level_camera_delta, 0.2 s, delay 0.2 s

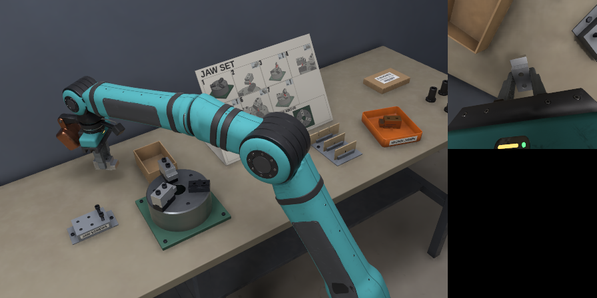R -409 782 967, 0 100 1, -16 1 -99, 30. Camera 858, -5 62 78, 100 7 0

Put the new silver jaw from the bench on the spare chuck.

R500476501500500500470
